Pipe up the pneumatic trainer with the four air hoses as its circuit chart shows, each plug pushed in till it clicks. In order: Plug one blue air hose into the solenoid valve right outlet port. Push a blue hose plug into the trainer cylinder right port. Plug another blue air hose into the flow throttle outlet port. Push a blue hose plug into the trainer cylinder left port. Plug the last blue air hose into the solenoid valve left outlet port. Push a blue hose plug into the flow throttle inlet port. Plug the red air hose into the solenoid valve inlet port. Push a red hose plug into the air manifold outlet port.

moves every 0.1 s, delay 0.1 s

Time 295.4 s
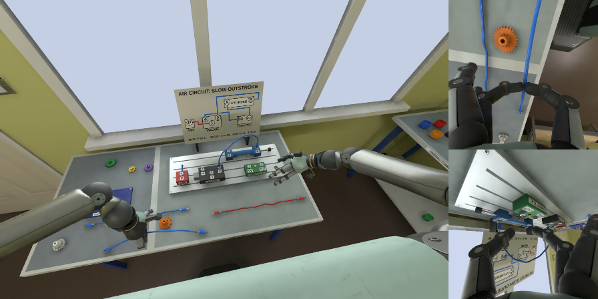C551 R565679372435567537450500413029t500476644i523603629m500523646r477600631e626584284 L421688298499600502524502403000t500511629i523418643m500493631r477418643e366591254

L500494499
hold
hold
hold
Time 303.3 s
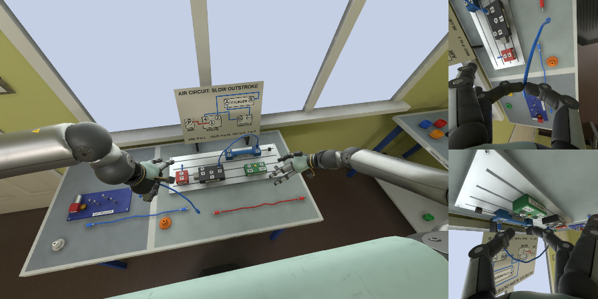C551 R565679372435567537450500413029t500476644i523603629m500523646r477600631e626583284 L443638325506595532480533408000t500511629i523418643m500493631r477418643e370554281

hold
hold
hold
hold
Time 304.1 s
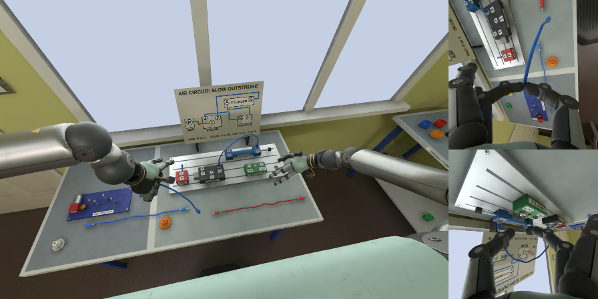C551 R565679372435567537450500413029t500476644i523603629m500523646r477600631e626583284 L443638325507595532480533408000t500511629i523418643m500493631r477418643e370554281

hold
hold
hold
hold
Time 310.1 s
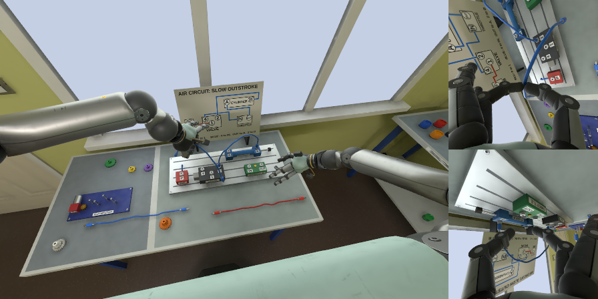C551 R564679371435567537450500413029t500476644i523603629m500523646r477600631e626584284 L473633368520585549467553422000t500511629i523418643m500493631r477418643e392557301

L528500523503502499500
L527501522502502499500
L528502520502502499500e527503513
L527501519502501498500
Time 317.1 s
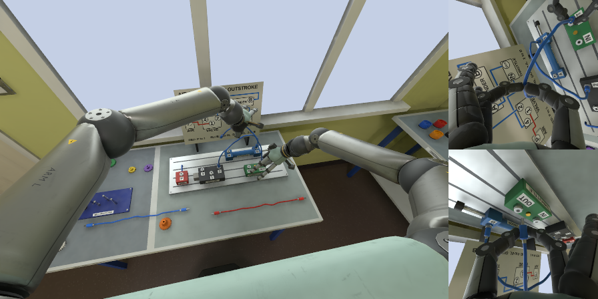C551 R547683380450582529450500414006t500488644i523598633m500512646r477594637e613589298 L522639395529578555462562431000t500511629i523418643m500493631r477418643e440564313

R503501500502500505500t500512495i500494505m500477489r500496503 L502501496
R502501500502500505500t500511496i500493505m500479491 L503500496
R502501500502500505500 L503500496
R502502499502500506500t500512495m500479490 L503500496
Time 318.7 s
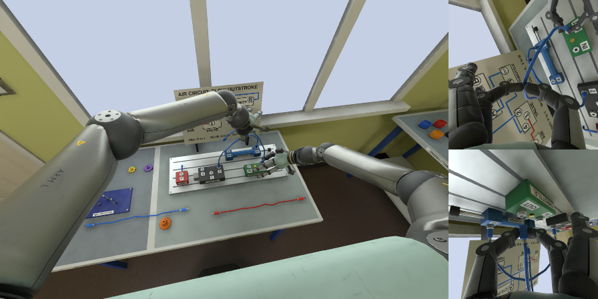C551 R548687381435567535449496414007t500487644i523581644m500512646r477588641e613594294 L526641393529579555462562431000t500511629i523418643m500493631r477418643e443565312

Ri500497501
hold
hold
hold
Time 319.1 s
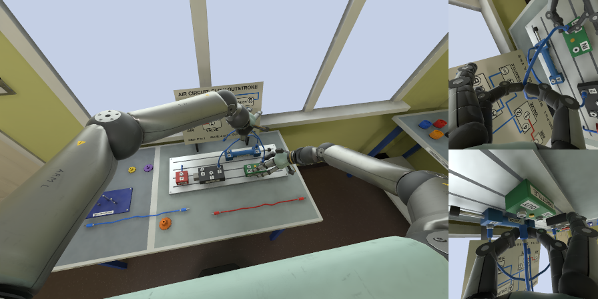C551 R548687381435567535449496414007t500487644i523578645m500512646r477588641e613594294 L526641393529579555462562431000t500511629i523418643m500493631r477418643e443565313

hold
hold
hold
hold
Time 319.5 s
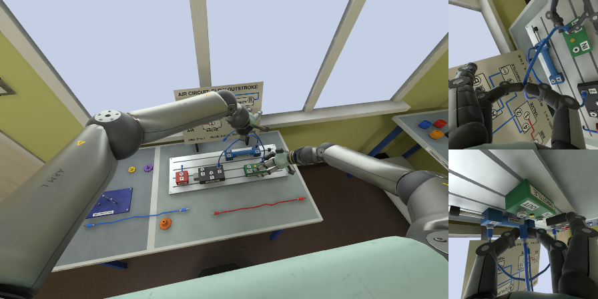C551 R548687381435567535449496414007t500487644i523578645m500512646r477588641e613594294 L526641393529579555462562431000t500511629i523418643m500493631r477418643e443565313

hold
hold
hold
hold
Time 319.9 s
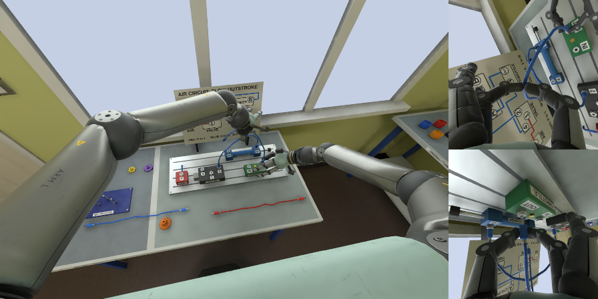C551 R548687381435567535449496414007t500487644i523578645m500512646r477588641e613594294 L526641393529579555462562431000t500511629i523418643m500493631r477418643e443565313

hold
hold
hold
hold
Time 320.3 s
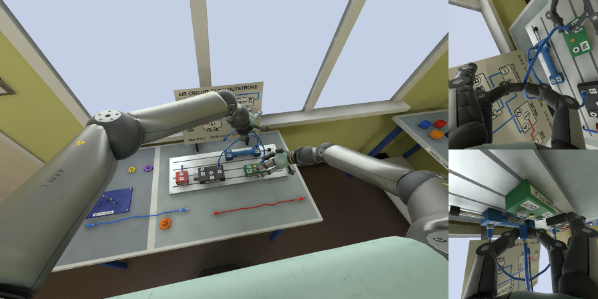C551 R548687381435567535449496414007t500487644i523578645m500512646r477588641e613594294 L526641393529579555462562431000t500511629i523418643m500493631r477418643e443565313

hold
hold
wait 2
R498499500
R497499501
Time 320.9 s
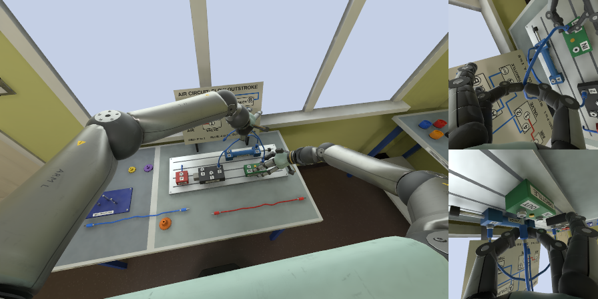C551 R548687381435567535449496414007t500487644i523578645m500512646r477588641e613594294 L526641393529579555462562431000t500511629i523418643m500493631r477418643e443565313

R497499500 L499499498
R498500499 L499500498
R499501499 L499501498
R500501499 L499502499
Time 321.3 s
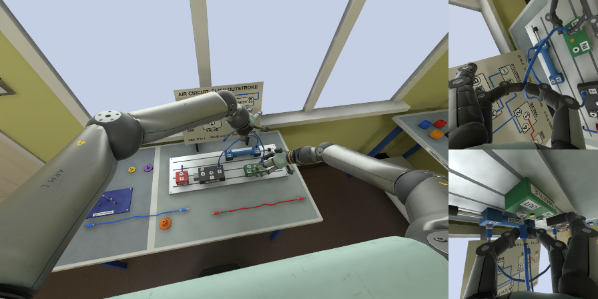C551 R547688381435567535450496414007t500487644i523578645m500512646r477588641e612595294 L526641393529579555462562431000t500511629i523418643m500493631r477418643e443565312

R500501499
R499501499 L499501498
R499501498 L499501498
R499501498 L499501498
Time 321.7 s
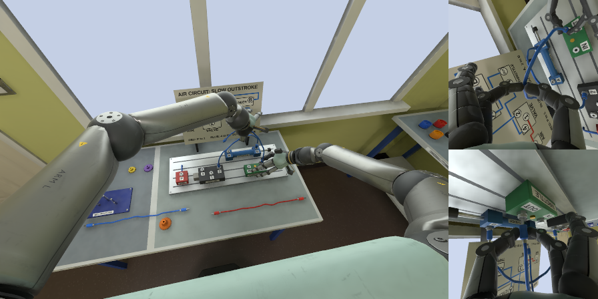C551 R548689381435567535449496414007t500487644i523578645m500512646r477588641e611595294 L526642393529579555462562431000t500511629i523418643m500493631r477418643e444566312

R499501498 L499501498
R499501499 L499501498
R499502498 L499501498
R499502498t500514494m500477488 L499501499
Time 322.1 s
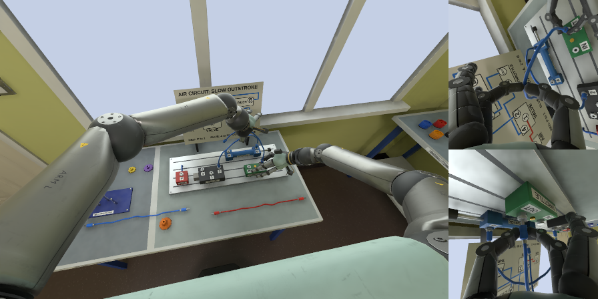C551 R548689382435567535449496414007t500487644i523578645m500512646r477588641e611596295 L526643393529579555462562431000t500511629i523418643m500493631r477418643e444567312

Rt500516492m500473485
Rt500519490m500469482
Rt500522489m500466479
Rt500524487m500463475
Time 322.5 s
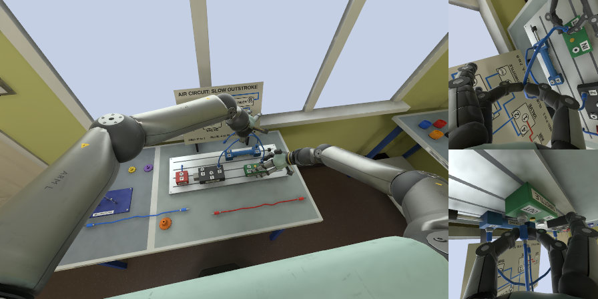C551 R548689382435567535449496414006t500488644i523578645m500511646r477588641e611596295 L526644393529579555462562431000t500511629i523418643m500493631r477418643e444567312

Rt500526485m500460471
Rm500460472 L499499498
hold
R500500498
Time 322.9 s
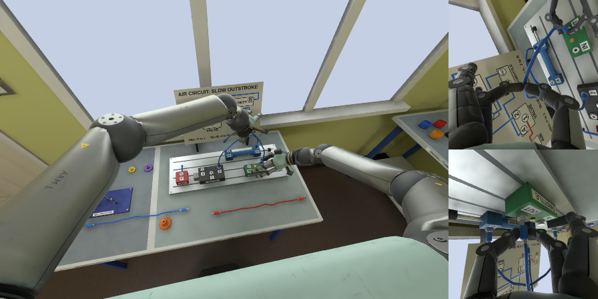C551 R547690382435567535449496414005t500488644i523578645m500511646r477588641e611596295 L526644393529579555462562431000t500511629i523418643m500493631r477418643e444567312

hold
hold
hold
hold
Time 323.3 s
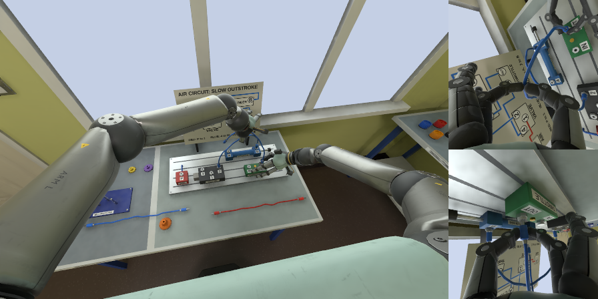C551 R548690382435567535449496414005t500488643i523578645m500511646r477588641e611596295 L526644393529579555462562431000t500511629i523418643m500493631r477418643e444567312

hold
hold
hold
hold
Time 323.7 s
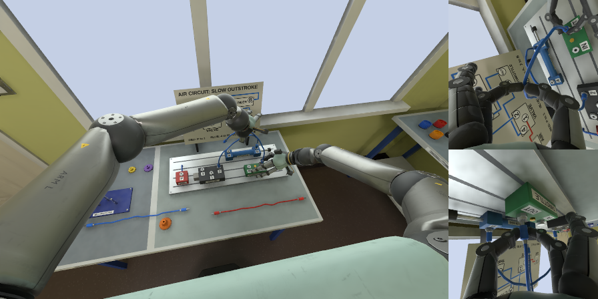C551 R548690382435567535449496414005t500488643i523578645m500511646r477588641e611596295 L526644393529579555462562431000t500511629i523418643m500493631r477418643e444567312

hold
hold
hold
hold
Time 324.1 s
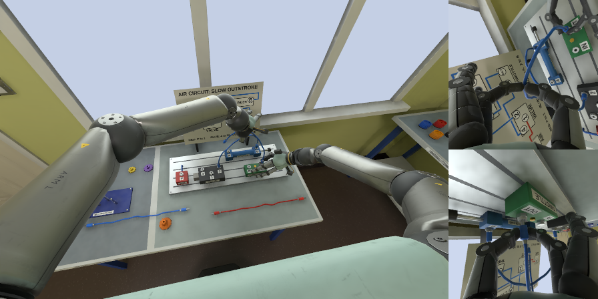C551 R548690382435567535449496414005t500488643i523578645m500511646r477588641e611596295 L526644393529579555462562431000t500511629i523418643m500493631r477418643e444567312

hold
hold
R500502498
R500503498
R500504498 L499500499
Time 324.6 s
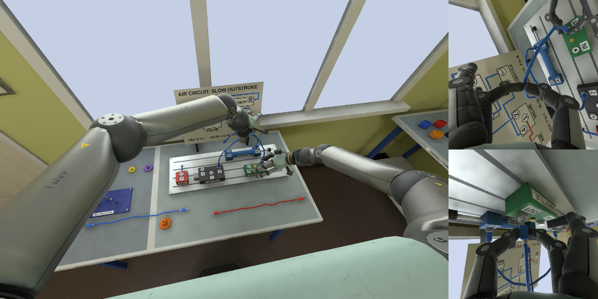C551 R547690382434567535449496414005t500489643i523578645m500511646r477588641e610596295 L526644393529579555462562431000t500511629i523418643m500493631r477418643e444567312

R500504498
R500505498 L499501498
R500505498
R501506497 L499501498
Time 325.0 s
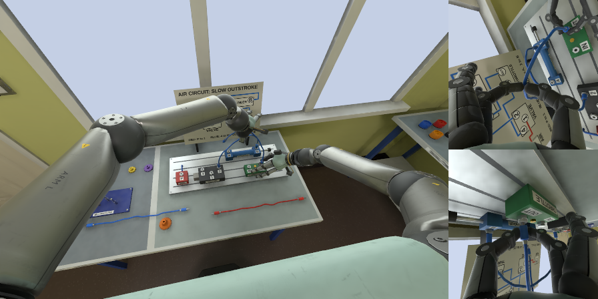C551 R547691382434567535450496414005t500489643i523578645m500511646r477588641e610597295 L526644393529579555462562431000t500511629i523418643m500493631r477418643e444567312

R501507497t500524487m500459472
R501508497 L499501499
R501508497
R501508497
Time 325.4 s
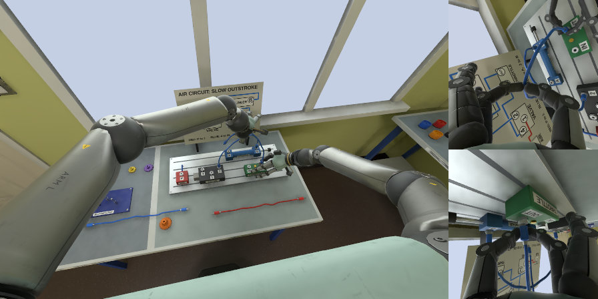C551 R547692383434566535450496414000t500491643i523578645m500507645r477588641e608598296 L526645393529579555462562431000t500511629i523418643m500493631r477418643e444568312

R507506495t500523487m500469477 L500499499
R508504494500500499500 L501498497500500500500
Rt500493503i500525484m500506504r500514489
Rm500502504
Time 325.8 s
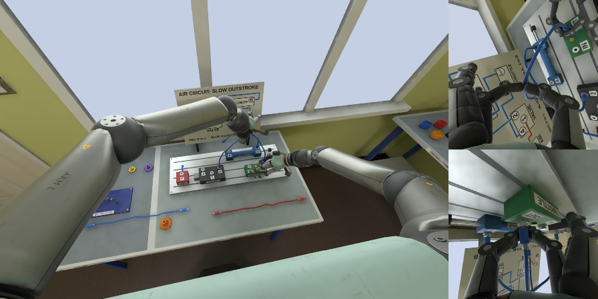C551 R546693382434566535450496413000t500493642i523579645m500502643r477589640e608598296 L527645392529579554462562431000t500511629i523418643m500493631r477418643e445568312

Rt500503499i500517488m500494497r500511491 L499499499
Rt500517491i500501500m500474483r500501499
Rt500528484i500494505m500461469r500495504
Rt500526484r500493505
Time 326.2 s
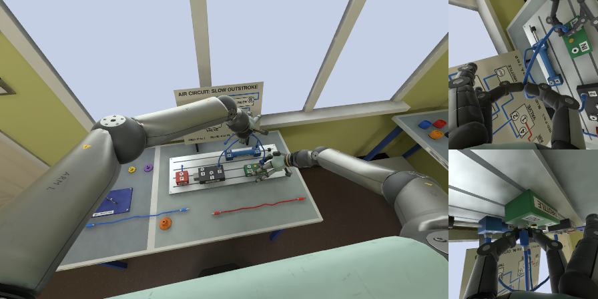C551 R546693382434566535450496413000t500491643i523599632m500504645r477598633e608598296 L526645393529579554462562431000t500511629i523418643m500493631r477418643e445568312

Rt500524485i500494505m500465473r500494504
Ri500493505m500468476r500497502
Rt500522487i500493504r500499500
Ri500496503
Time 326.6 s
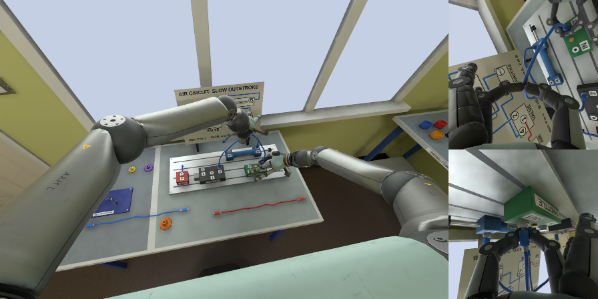C551 R546693382434566535450496413000t500495642i523591639m500499643r477587641e608598295 L527645392529579554462562431000t500511629i523418643m500493631r477418643e445568311

R508501493i500496503m500466473
R508500493t500523486i500495503m500465472
R508497493i500499500
R508495493i500502499
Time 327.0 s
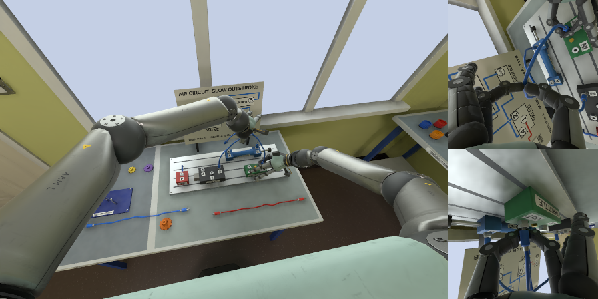C551 R546693382434566535450496413000t500495642i523585643m500501645r477584643e608598295 L526645392529579554462562431000t500511629i523418643m500493631r477418643e445568311

R508493494i500499500
R508492494t500524485i500498501
R507492493i500499501
R507494493i500498501m500464471
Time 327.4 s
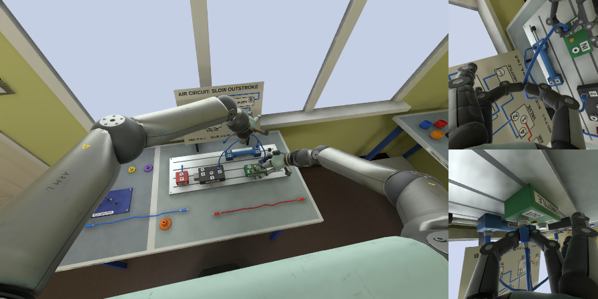C551 R546691382434566535450496414000t500495642i523584642m500501645r477584643e610597294 L526645392529579554462562431000t500511629i523418643m500493631r477418643e445568311

R507496494i500499500
Ri500501499
Ri500499500
Ri500497501
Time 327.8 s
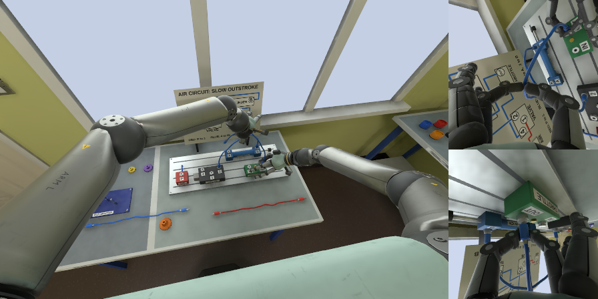C551 R546691382434566535450496414000t500495642i523584642m500501645r477584643e610597294 L526645392529579554462562431000t500511629i523418643m500493631r477418643e445568311

hold
Ri500496502
Ri500496502
Rt500524485i500497501m500463469
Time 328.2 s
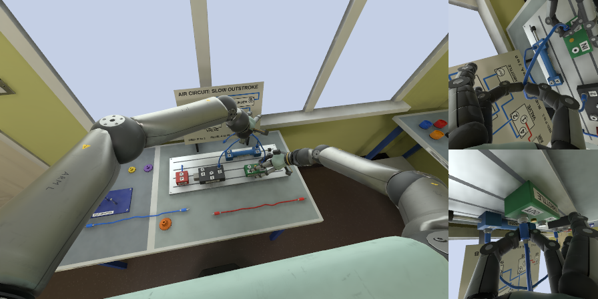C551 R546691382434566535450496414000t500495643i523580644m500502646r477584643e610597294 L526645392529579554462562431000t500511629i523418643m500493631r477418643e445568311

hold
hold
hold
hold
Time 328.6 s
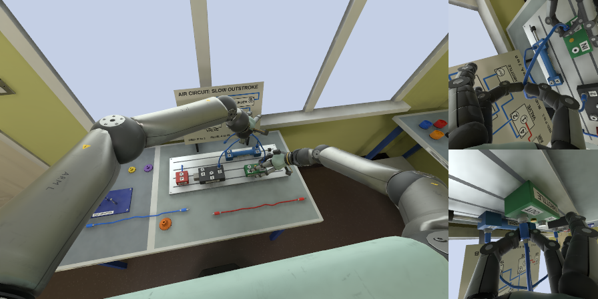C551 R546691382434566535450496414000t500495643i523577645m500502646r477584643e610597294 L526645392529579554462562431000t500511629i523418643m500493631r477418643e445568311

hold
hold
hold
Rt500523486i500501500m500464471r500505497
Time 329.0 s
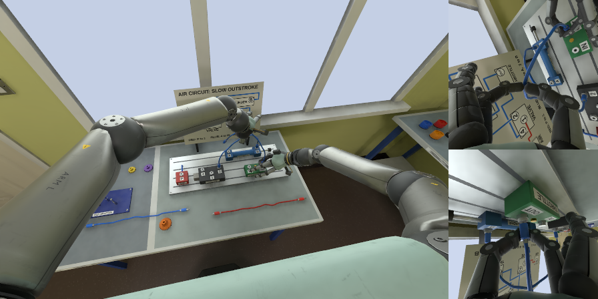C551 R546691382434566535450496414000t500495643i523577645m500502646r477584643e610597294 L526645392529579554462562431000t500511629i523418643m500493631r477418643e445568311

Rt500511493i500509496m500478484r500511492
Rt500493500i500517491m500503497r500516488
Rt500482502i500518488m500519501r500512491
Ri500516488m500520502
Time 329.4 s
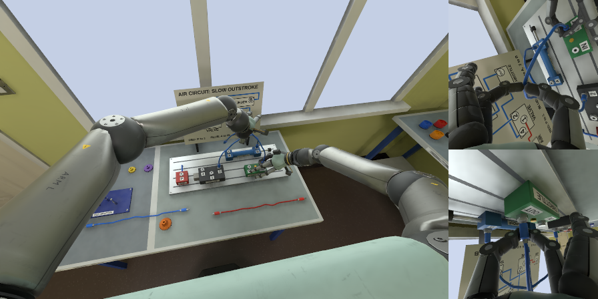C551 R547690382434566535450496414000t500491643i523590639m500505645r477593637e610596294 L526645392529579554462562431000t500511629i523418643m500493631r477418643e445568311

Rt500485502m500518501
Rt500493501i500506495m500508500r500504497
Rt500497500m500502500r500504497
Rm500498500r500504496
